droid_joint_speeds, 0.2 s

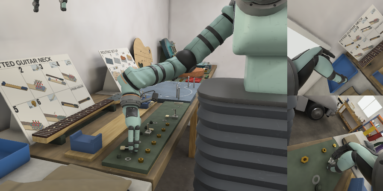R joints 47 -1 -63 67 87 -70 -31, 321 165 16, 1 0 -100, -33 94 0, 29, tips 13 19 105, 17 60 106, 4 60 106. L joints 81 75 -56 107 103 -94 81, 508 255 400, 0 0 -100, -100 0 0, 47, tips 13 2 104, 12 -80 105, 5 -36 62. Torso joints 385. Base. Camera 77 774 329, 32 -92 -24, -94 -33 0

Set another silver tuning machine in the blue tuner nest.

[0.00, 0.00, 0.00, 0.00, 0.00, 0.00, 0.00, 0.79, 0.000, 0.005, 0.000, 0.000, -0.011, 0.000, 0.000, -0.005, 0.000, 0.00, 0.00, 0.00, 0.00, 0.00, 0.00, 0.00, 0.41, 0.000, 0.000, 0.000, 0.000, 0.000, 0.000, 0.000, 0.000, 0.000, 0.000, 0.000, 0.000, 0.00]
